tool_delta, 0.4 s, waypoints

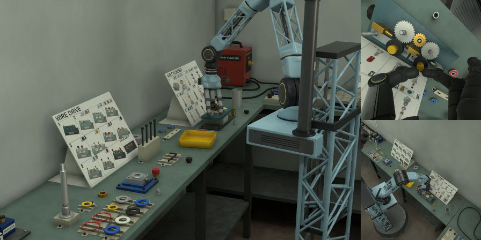R 144 715 2645, -3 100 2, 19 3 -98, 6, tips 0 -17 156, 30 114 165, 0 12 158, -30 114 165. Base. Camera 809, 0 28 96, 100 1 0

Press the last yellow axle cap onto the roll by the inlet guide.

R500500495499500500494t500502501i500500500m500496500r500500500 B500500500
